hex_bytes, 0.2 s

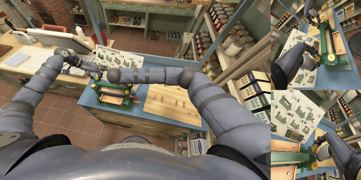R -41 525 367, 0 100 0, 58 0 82, 18, tips 15 30 124, 24 62 125, 6 63 126, -10 43 56, -22 42 51. L -266 525 416, 0 100 -1, -99 0 -17, 18, tips 16 -30 124, 24 -62 125, 6 -63 125, -10 -42 56, -22 -42 51. Base. Camera 747, 0 85 52, 100 0 0

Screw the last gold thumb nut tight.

8008037F97FB7F94A3C727F87B780A80783980880083880A8008008008008008007FC7FC7F87F58004A7C6680384F80D8077C98088007CF808800800800800800800800800800
